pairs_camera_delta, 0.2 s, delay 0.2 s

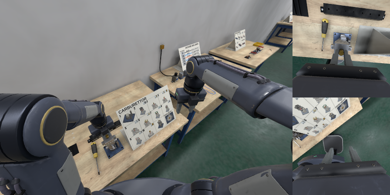R 179 59 526, 0 73 68, 99 -8 9, 50. L -223 213 631, 0 72 69, 79 -42 44, 17. Base. Camera 772, 0 -73 -69

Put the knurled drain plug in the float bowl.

R: position x=+0 y=+0 z=+0 | L: position x=-1 y=+2 z=+1 rotation rx=+0.0 ry=+11.1 rz=+10.5 grip=-5 | base forward=+0 left=+0 turn_left=+0.0
